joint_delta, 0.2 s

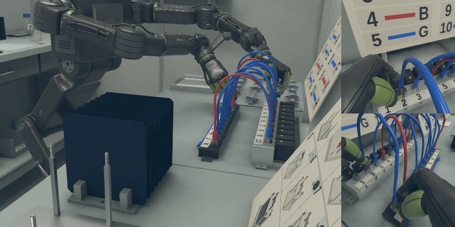R joints 78 -5 -92 74 29 -96 147, 587 80 69, 50 26 -83, 54 -84 6, 0, tips 15 36 124, 16 57 126, 7 45 63, -10 43 56, -22 42 51. L joints 89 23 -104 57 81 -28 71, 727 88 93, 16 -57 -80, -97 -25 -1, 0, tips 17 -37 124, 17 -57 125, 7 -45 63, -10 -42 56, -22 -41 51. Torso joints 372. Base. Camera 1102 -1060 391, -53 79 -31, 83 56 2

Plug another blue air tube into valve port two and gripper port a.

R499499500498500501500500t501519493i504480492m500499501r500500500l501499501 L499500500499500500500501t502481492i502518492m500500500r499500500l500500500 B500500500
